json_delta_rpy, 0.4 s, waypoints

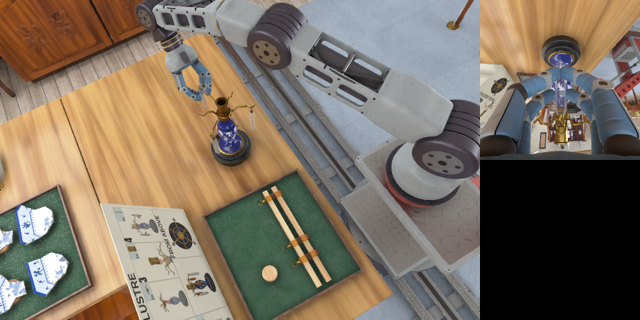R 605 -533 178, -8 59 -80, -99 -16 -2, 0, tips 18 -6 146, 18 7 146, -18 15 147, -18 -14 147. Base. Camera 755 135 1037, -15 -42 -89, -87 48 -8

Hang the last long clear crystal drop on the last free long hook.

{"arm": {"position": {"x": 0.2, "y": 4.5, "z": -2.0}, "rotation": {"roll": 0.0, "pitch": 0.0, "yaw": 0.3}, "thumb": {"thumb_x": 0.0, "thumb_y": 3.1, "thumb_z": -0.8}, "index": {"index_x": 0.0, "index_y": -4.1, "index_z": -2.4}, "middle": {"middle_x": 0.0, "middle_y": -7.3, "middle_z": -2.3}, "ring": {"ring_x": 0.0, "ring_y": 7.1, "ring_z": -2.3}}, "base": {"forward": -0.1, "left": -0.1, "turn_left": 0.0}}
